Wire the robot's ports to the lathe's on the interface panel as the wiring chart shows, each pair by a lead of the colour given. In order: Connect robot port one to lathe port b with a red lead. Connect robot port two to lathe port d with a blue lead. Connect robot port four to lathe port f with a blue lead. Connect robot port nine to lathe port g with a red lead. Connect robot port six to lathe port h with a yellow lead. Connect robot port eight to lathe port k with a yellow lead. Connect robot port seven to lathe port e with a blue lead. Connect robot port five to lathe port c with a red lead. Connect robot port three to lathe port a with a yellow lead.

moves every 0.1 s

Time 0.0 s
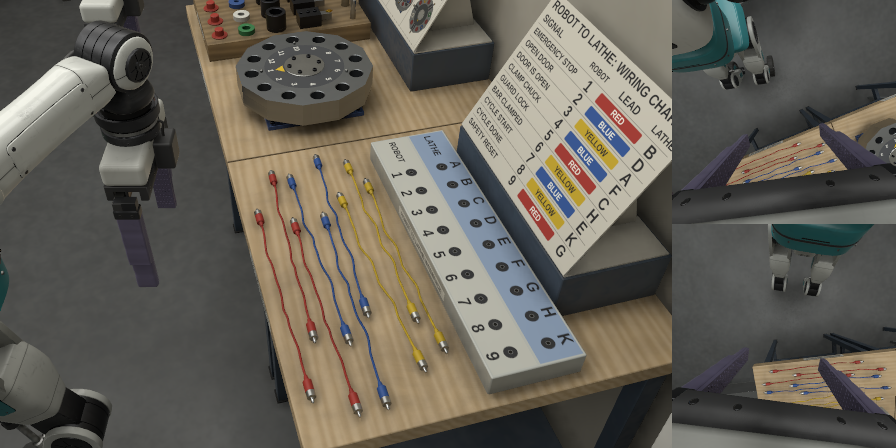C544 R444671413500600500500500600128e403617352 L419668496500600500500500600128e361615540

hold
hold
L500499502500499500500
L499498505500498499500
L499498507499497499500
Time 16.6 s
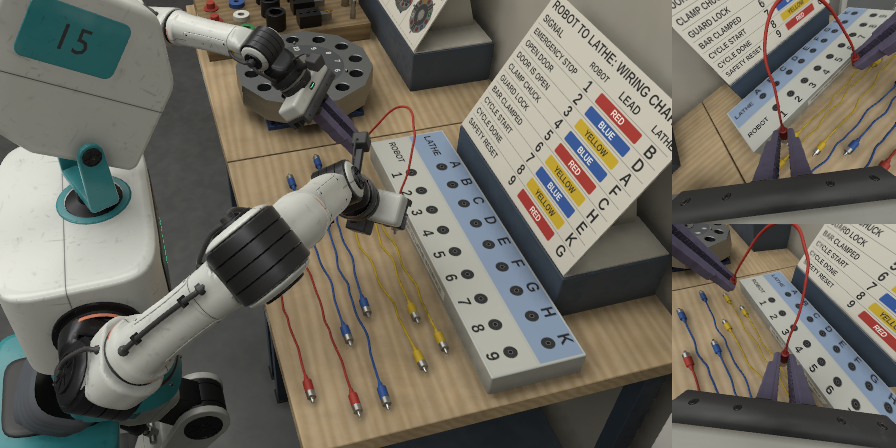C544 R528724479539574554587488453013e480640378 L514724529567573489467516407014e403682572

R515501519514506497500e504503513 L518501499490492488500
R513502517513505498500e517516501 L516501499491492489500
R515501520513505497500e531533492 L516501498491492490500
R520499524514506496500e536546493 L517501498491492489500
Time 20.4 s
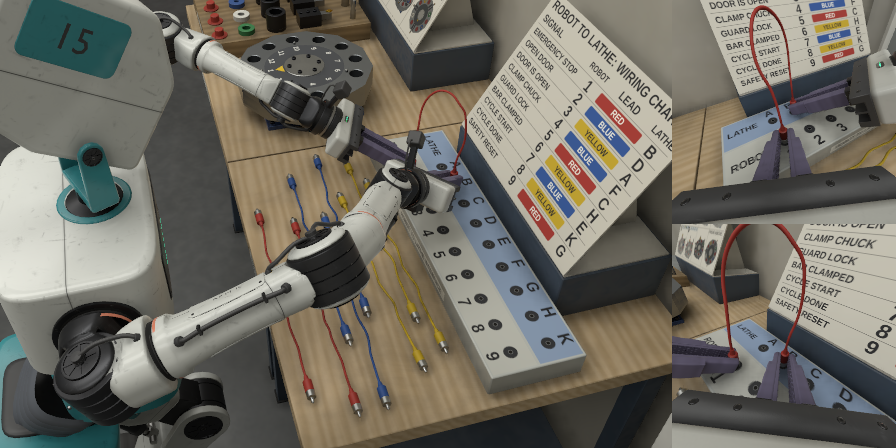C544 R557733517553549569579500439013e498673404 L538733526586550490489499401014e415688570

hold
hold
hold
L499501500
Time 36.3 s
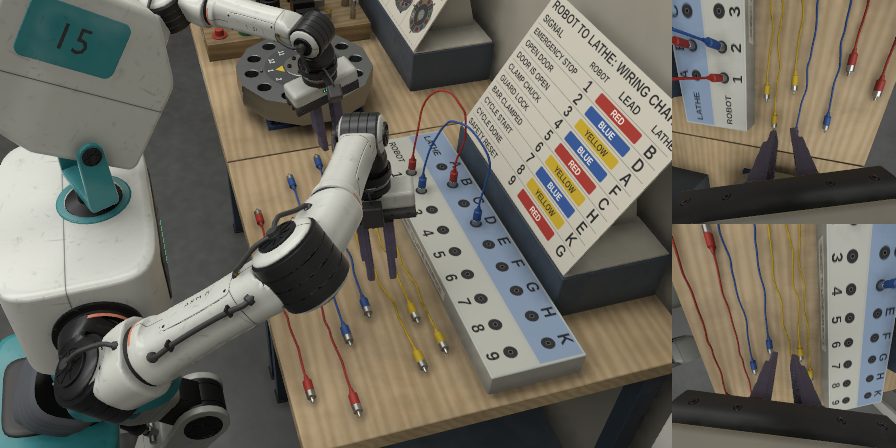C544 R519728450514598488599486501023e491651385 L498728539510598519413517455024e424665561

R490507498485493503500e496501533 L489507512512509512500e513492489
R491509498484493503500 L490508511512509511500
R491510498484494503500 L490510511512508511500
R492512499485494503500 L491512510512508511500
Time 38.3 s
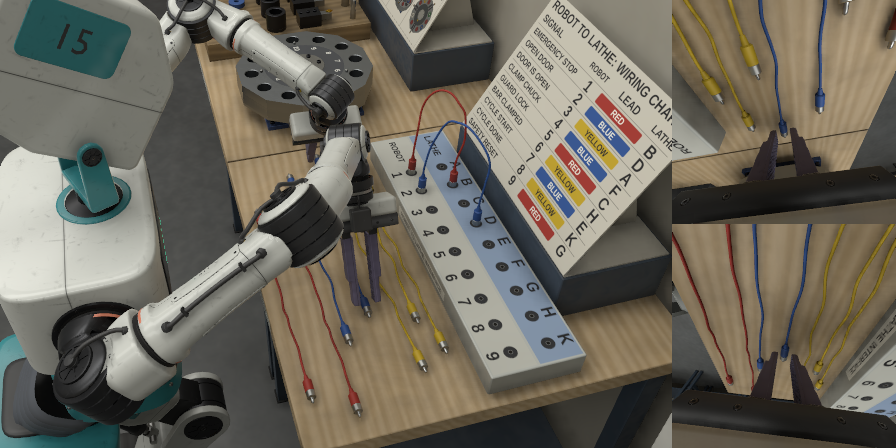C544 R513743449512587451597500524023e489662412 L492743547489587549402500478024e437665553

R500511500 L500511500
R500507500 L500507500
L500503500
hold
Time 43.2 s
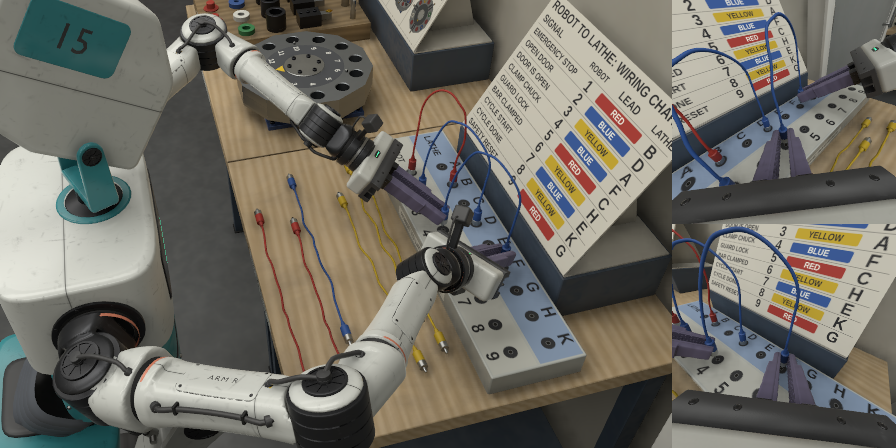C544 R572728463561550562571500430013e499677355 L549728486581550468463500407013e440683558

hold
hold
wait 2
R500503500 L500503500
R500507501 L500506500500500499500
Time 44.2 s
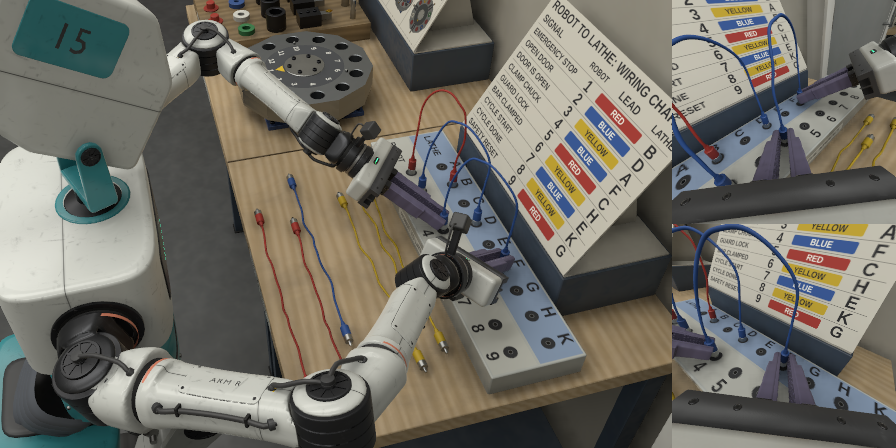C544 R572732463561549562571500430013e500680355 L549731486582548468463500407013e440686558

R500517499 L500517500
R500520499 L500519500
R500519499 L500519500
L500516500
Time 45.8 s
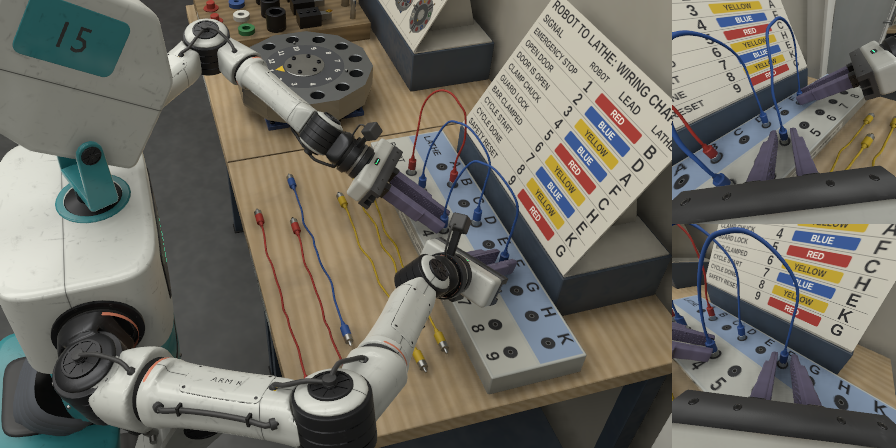C544 R572733463561550561571500430023e500680356 L549732486581549468463500407023e440685558

R499500500 L499501501
R497496497 L497497501
R494491493 L493492503
R487488487 L488488505
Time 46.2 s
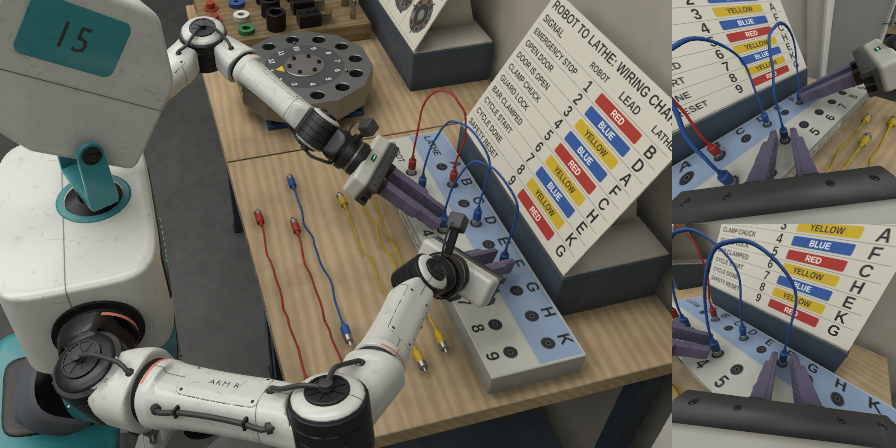C544 R570730461561550561571500430023e499679353 L547730487581549468463500407023e439685559

R481486482e488490479 L485486506
R478487478 L483488506
R475491475 L483491507e483492508
R472495473 L483495507501501500500
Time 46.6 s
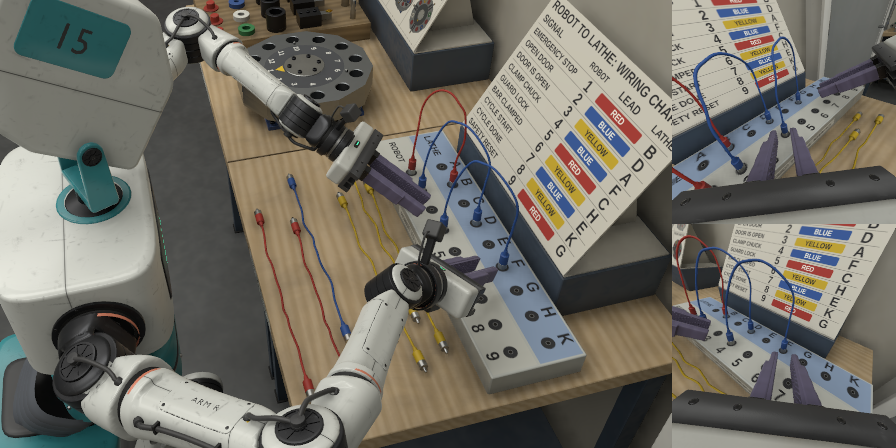C544 R559725450561550561571500429023e492676342 L539725490581549468463500407023e432682563

R470497471498499501500 L483497506502501501500
R471498473493496502500e477487475 L481498507505503505500
R472499475487493504500 L479499507510506509500
R475499479484492505500 L478498507512507510500
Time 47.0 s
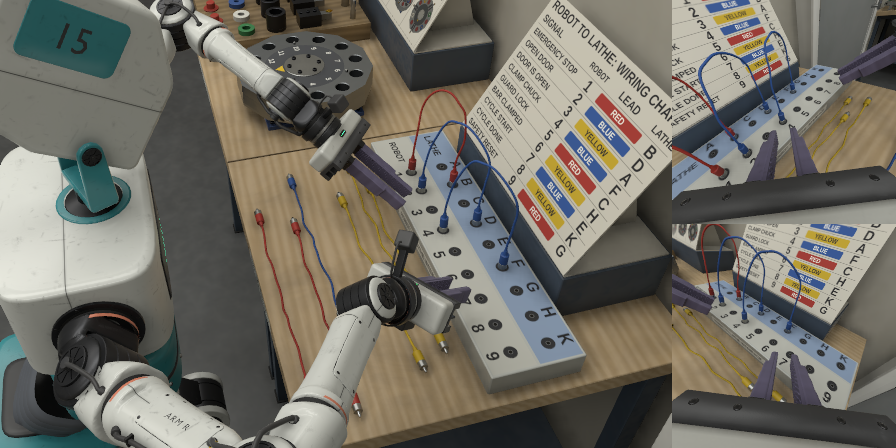C544 R547724438555560558576493435023e483672331 L530724493574559469457506410023e425676564

R477500482484492505500e491492494 L478499506512507511500
R477500484484492505500e495497496 L477500506512507512500
R477501485483491505500e496492500 L475500506512507512500
R477501487483491505500e497486505 L473501506512507511500
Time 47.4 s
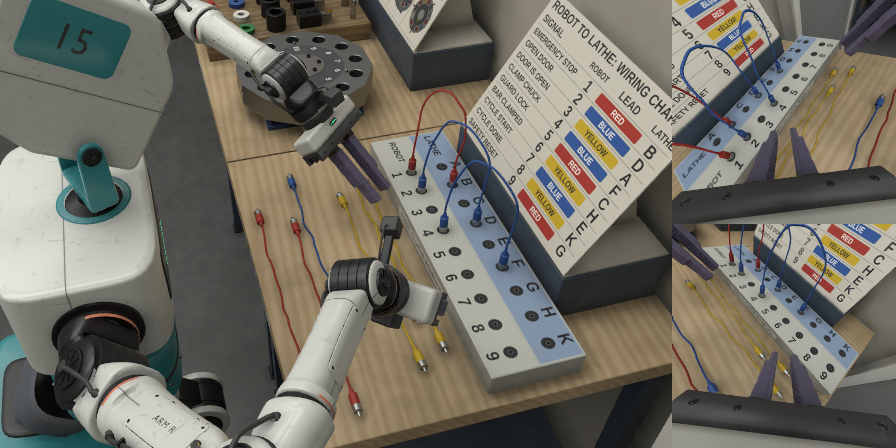C544 R537724431544576548584484448023e479669329 L520724496560576474446514417023e423669563

R477501488484492505500e499486507 L473501505512508511500
R478501487484492504500 L473502505513508511500
R478502488484492504500 L473502505513507511500
R478503488484492505500 L473503505512507512500e503485491
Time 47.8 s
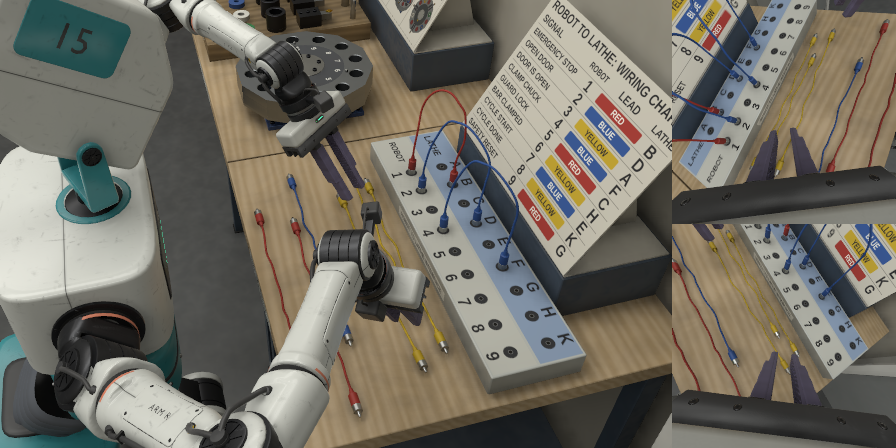C544 R526725426534588533591479463023e479663332 L507724498544589484434519427023e423664561

R478503488484492505500 L474503505512507512500
R478503489484492505500 L474503505512507511500
R478503490484492504500 L474503505512507511500
R478504490484492504500 L474503505513507511500
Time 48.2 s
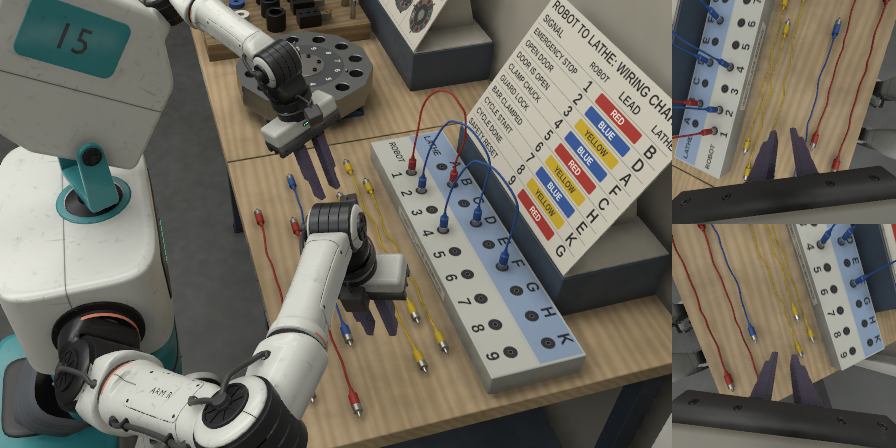C544 R517726421525596514596478481023e480658338 L496726500527596497423519439023e425659557

R477504489484492505500e502484520 L474504504513507511500
R478504489484492505500 L474504503512507511500
R478504489484492504500 L474504504512507511500
R478505490484492504500 L474505504512507511500
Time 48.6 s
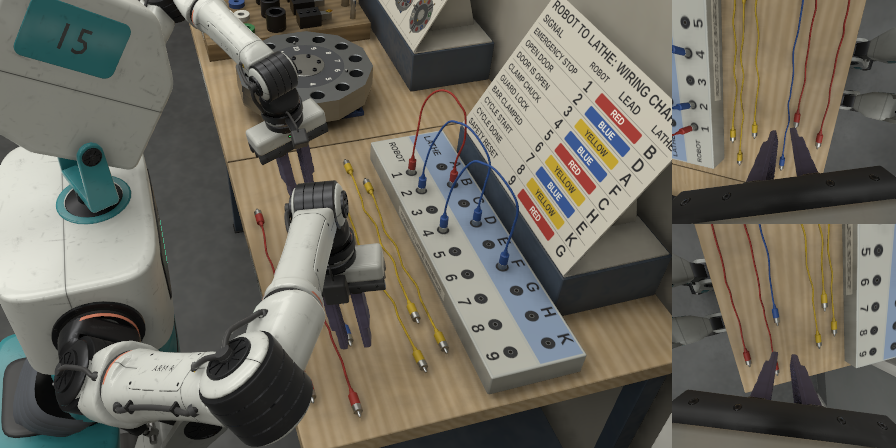C544 R507728416518598493598481498023e481651346 L484727502511598514414517451023e429654551

R478505490484492505500 L474505504512507511500
R479507491484492505500 L475506504512507511500e511489483
R479508491484493504500 L476508503513507511500
R479509491484493504500 L476509503512507511500
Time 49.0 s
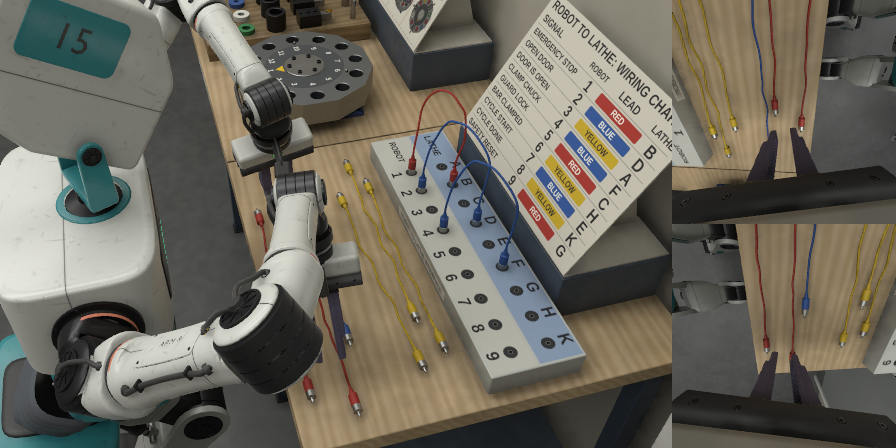C544 R497731411514594470599489513023e484647358 L473730503498595532407510464023e434650544

R481511491485492505500 L477511504512506511500
R484513493487493504500 L481513503511506510500
R488514494489494503500e505499527 L486513501509505508500
R492513497492496503500 L491513501506503506500
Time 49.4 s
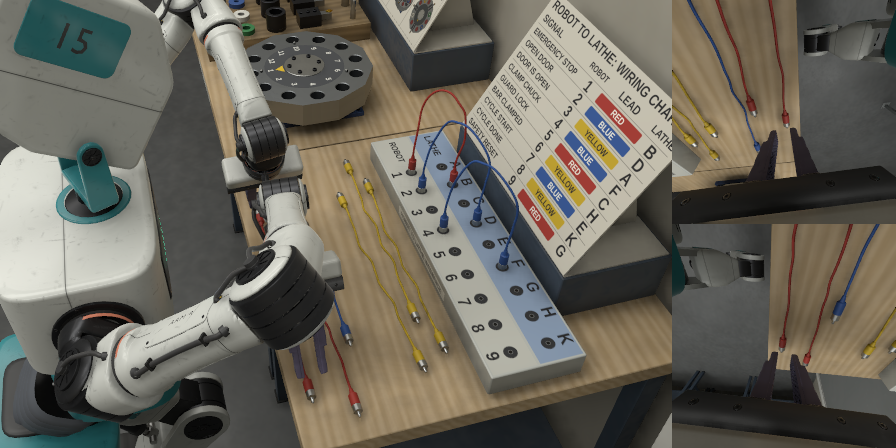C544 R491736408513588454597498525023e486647370 L465736504488588547404502473023e441650537

R496512499495498502500 L495513501503502504500
R499508500 L498508500
hold
hold
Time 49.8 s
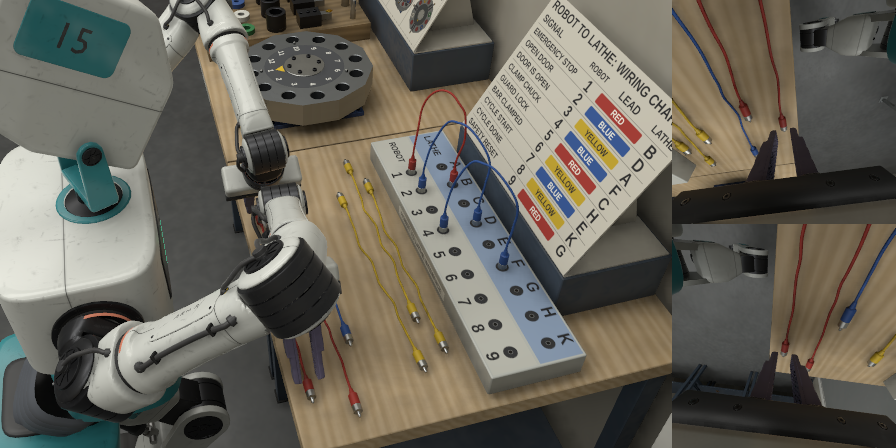C544 R490739408513586451597500526023e488648374 L464739505487586548403500474023e444651535

hold
R500500500
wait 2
R500504499 L501505500
R501509498500499500500 L501511501
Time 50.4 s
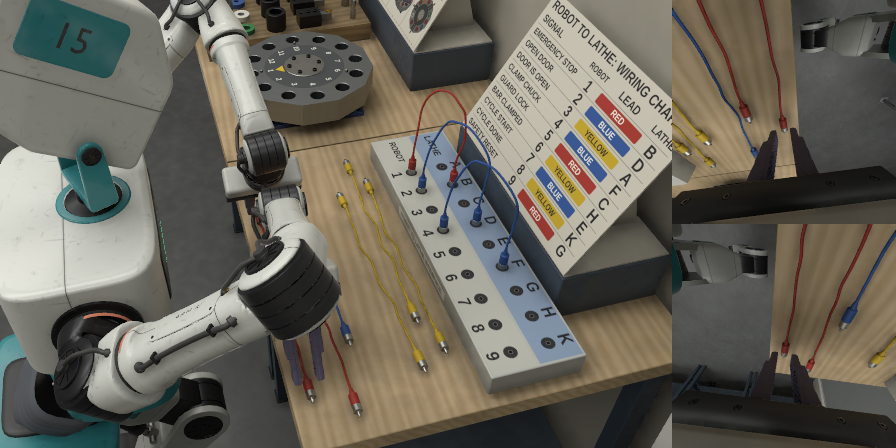C544 R490740408513587452597500526023e488648374 L464740505487587548404500474023e445651535

R501513498 L500514501
R500514500 L500514500
R499511500 L500511500
R500506500 L500506500
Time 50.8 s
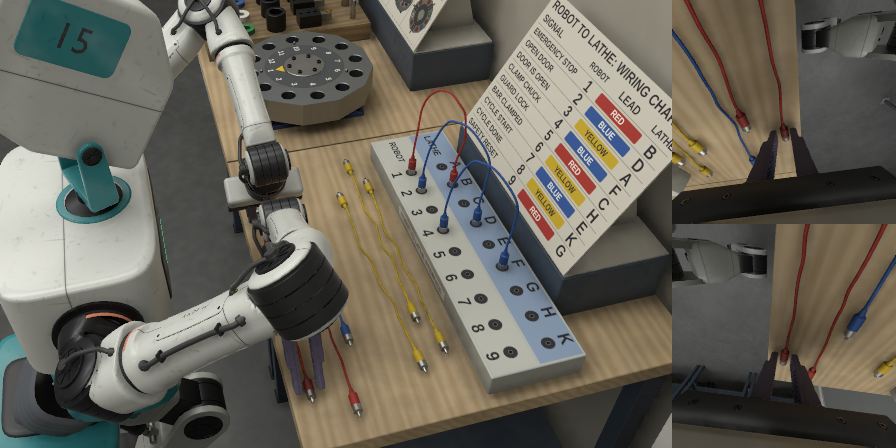C544 R490745408513586452596500526023e490650375 L464746505487587548404500474023e447654534

R500503500 L500503499
hold
L500500500
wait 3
R500500500500500500477 L500500500500500500477
hold
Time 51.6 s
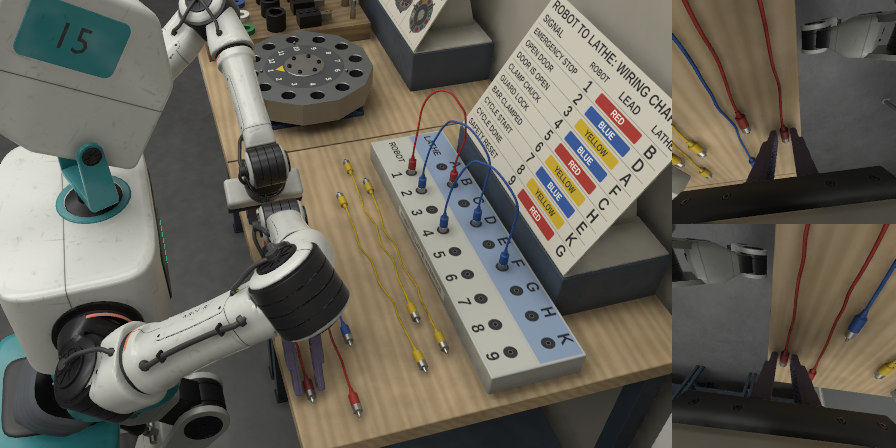C544 R490746408513587452596500526023e490651376 L464746505487587548404500474023e448654534

hold
hold
hold
hold
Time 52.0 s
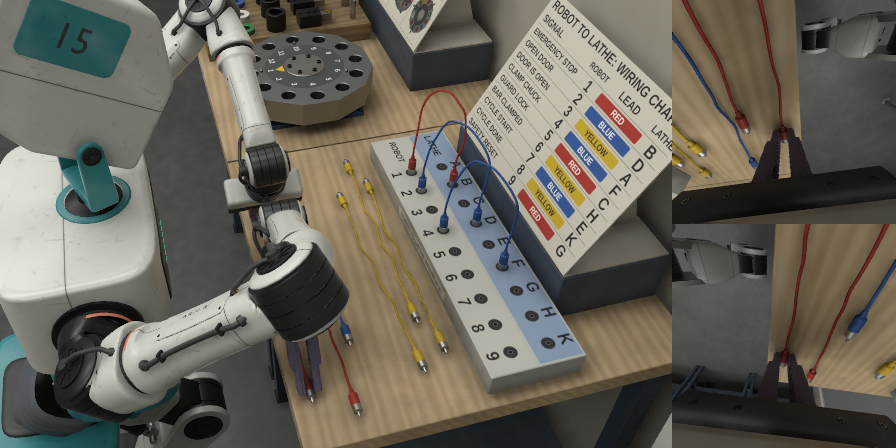C544 R490746408513587452596500526013e490651376 L464746505487587548404500474014e448654534

R501495501 L501495499500500499500
R501486502501501499500 L502486497499500499500e493491499
R504478503505503498500 L506478493496498497500e487488502
R510473503510506497500 L513473489492495493500
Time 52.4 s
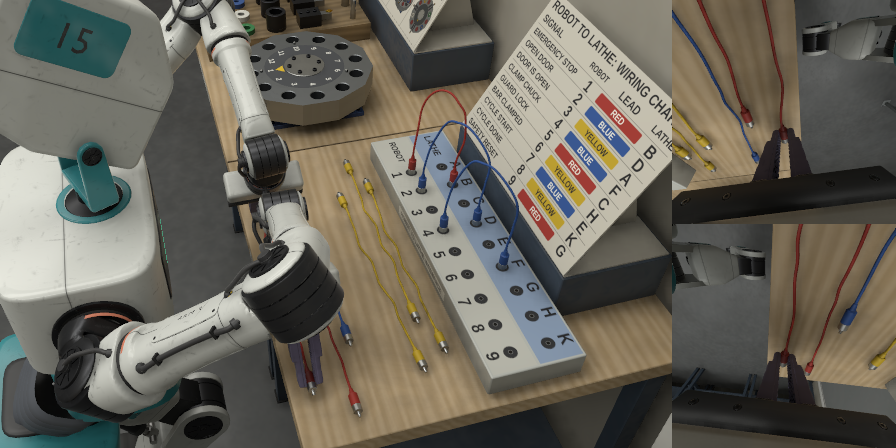C544 R491740409514588454597498524013e488649372 L466740503489588546404502473014e444651535

R514474502514508496500 L519474486490493491500
R517479501515509495500e486496461 L522479486489493490500
R520485499515509494500 L524485486488493489500
R522488498514509494500 L526488486488493489500
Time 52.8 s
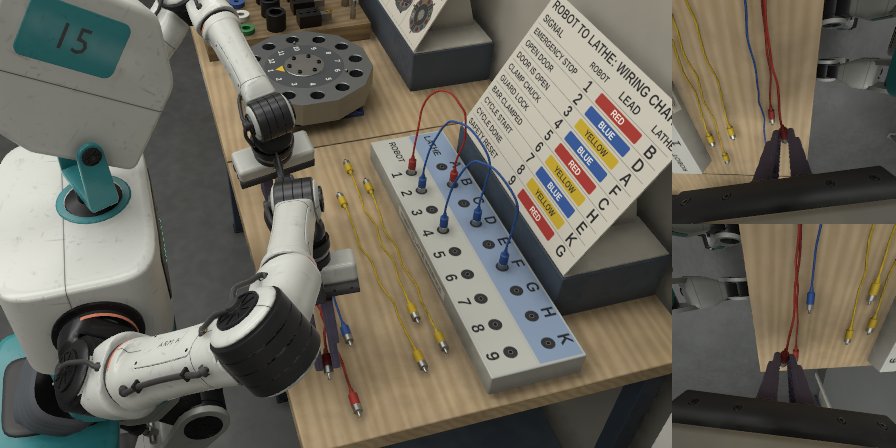C544 R498731409515595473599487509013e483647354 L475731497499596529408510461014e438649540

R523491498515509495500 L527491485488493489500
R524492498515509494500 L527493485488493489500
R524494498515509494500 L528494485488493489500
R524495498515509494500 L528495486488493489500
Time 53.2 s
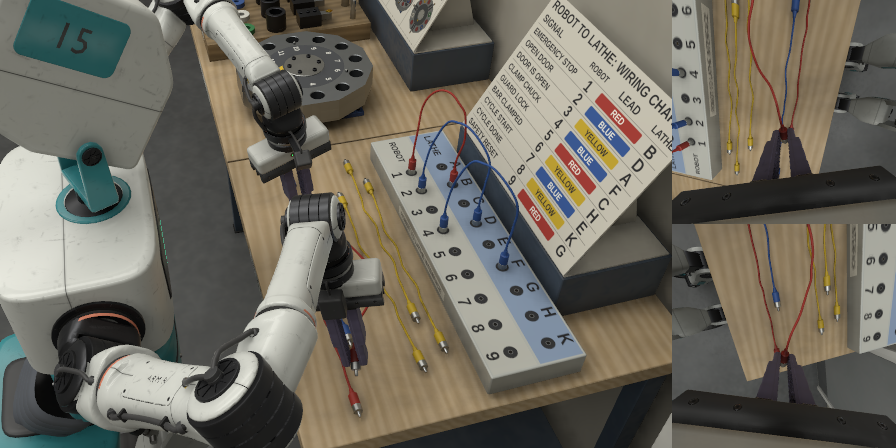C544 R509727408521598494597479492013e479654340 L487727490512598512416517449014e436651543

R525496497515509495500 L528496486488493489500
R525497497515509495500 L529497485488493489500e498504505
R526497498515509494500 L529497485488493489500
R526497498515509494500e489518478 L529496485488493489500
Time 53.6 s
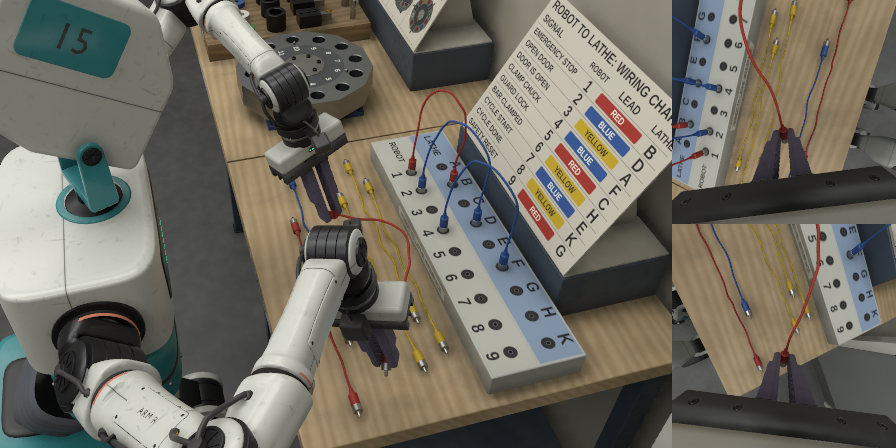C544 R520726407529595513593475472013e475663328 L500726484528596496425520437014e436653546

R525497499515509494500e489519480 L529497485488493489500
R525497499515509494500e490520481 L529498485488493489500
R526497499516509494500e491521484 L529498485488493489500
R526497500516509494500e491520485 L529497485488493489500
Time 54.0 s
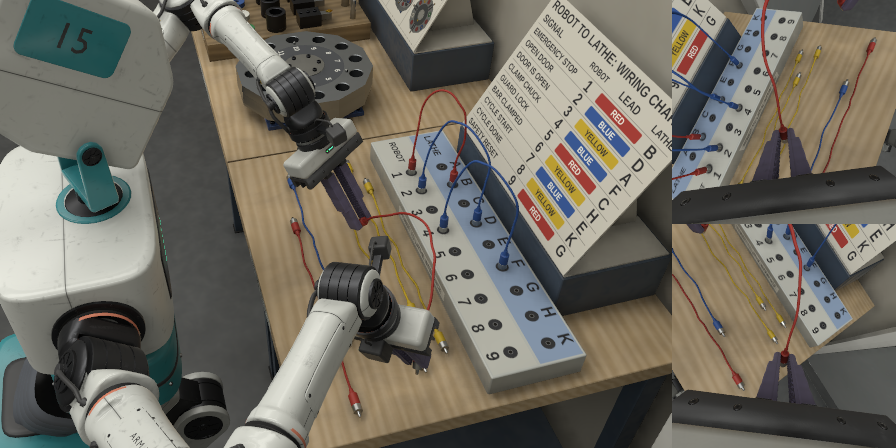C544 R532724407540587530586477454013e470671320 L513724477544588483436518426014e437656547

R525498500515509495500e492518488 L529498485488493489500
R526498501515509495500e493517489 L529498485488493489500
R526499502515509494500e495518491 L530499486488493489500
R525500503515509494500e496518492 L530500486488493488500
